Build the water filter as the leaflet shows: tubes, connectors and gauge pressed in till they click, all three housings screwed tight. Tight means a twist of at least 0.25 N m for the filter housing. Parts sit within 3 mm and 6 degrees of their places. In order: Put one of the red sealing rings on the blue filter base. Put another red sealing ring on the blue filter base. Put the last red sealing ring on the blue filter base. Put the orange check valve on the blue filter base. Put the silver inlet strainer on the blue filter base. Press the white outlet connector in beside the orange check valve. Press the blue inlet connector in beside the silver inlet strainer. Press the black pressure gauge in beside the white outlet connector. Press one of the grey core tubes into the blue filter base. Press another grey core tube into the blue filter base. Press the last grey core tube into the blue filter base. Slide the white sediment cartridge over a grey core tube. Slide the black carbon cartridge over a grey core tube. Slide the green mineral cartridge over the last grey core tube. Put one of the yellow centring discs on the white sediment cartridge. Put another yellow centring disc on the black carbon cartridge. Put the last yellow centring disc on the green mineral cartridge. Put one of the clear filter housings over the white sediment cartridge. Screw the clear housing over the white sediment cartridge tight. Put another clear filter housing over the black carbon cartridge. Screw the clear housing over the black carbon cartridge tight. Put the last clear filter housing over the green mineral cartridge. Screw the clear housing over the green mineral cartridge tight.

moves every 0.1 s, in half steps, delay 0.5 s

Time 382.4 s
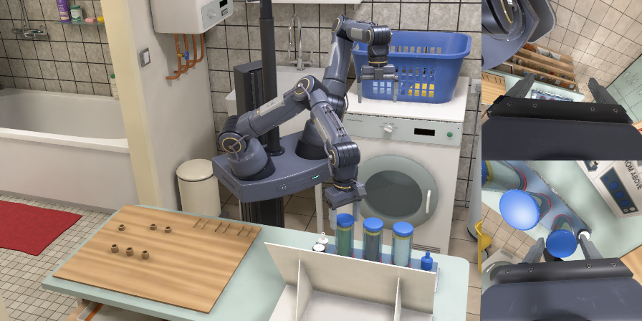C528 R563740601500600500411500455070e545664676 L610697718498598480599500489110e594652806

R537470527502466501500
R532474524502470501500
R527480518500476500500
R519486515501484498500
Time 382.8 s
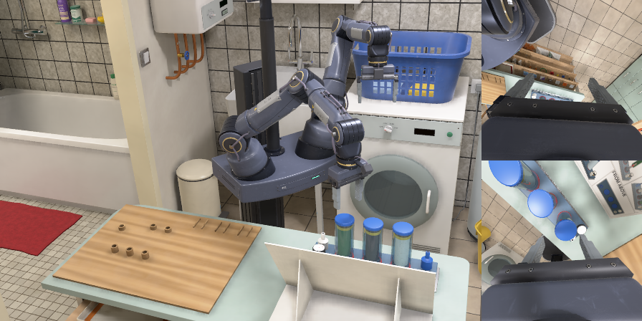C528 R566726604500600499416500446070e543661678 L610697718498598480599500489110e594652806

R511490509501490498500
R504492505
R501496503500498500500
hold
